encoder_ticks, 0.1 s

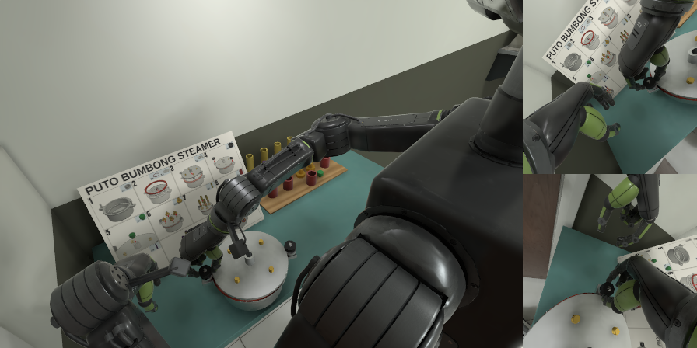R joints 73 -11 -92 84 49 -59 42, 371 254 927, 0 1 -100, 50 86 1, 13, tips 12 28 124, 18 67 124, 6 45 79, -10 41 72, -21 39 64. L joints 6 27 31 126 51 -108 -19, 370 367 971, 0 0 -100, -93 36 0, 36, tips 15 -21 124, 24 -72 125, 7 -72 125, -10 -40 66, -21 -39 60. Torso joints 464. Base. Camera 11 356 1470, 61 -49 -62, -66 -75 -6
2880,1927,1000,3002,2611,1372,2524,13,12,28,124,18,67,124,6,45,79,-10,41,72,-21,39,64,2117,2357,2403,3483,2633,821,1828,36,15,-21,124,24,-72,125,7,-72,125,-10,-40,66,-21,-39,60,464,0,0,2048

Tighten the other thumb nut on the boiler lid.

2880,1927,1000,3002,2611,1371,2525,0,18,30,123,15,65,124,6,45,79,-10,41,71,-21,39,63,2117,2357,2404,3484,2633,821,1828,36,15,-21,124,24,-72,125,7,-72,125,-10,-41,66,-21,-39,60,464,0,0,2048
